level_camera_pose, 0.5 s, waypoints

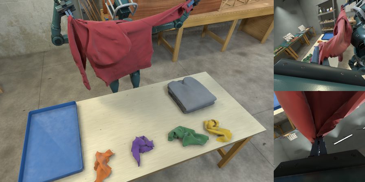R -414 402 1073, 54 33 -78, 84 -24 48, 4. L 395 420 1373, -62 25 -75, -59 49 65, 5. Base. Camera 1938, 0 70 71, 100 0 0
R396600518554533422584476548004 L599605593438525425441549565005 B500500500

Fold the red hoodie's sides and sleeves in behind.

R396601520553534422585476547000 L598606595438525426442548565000
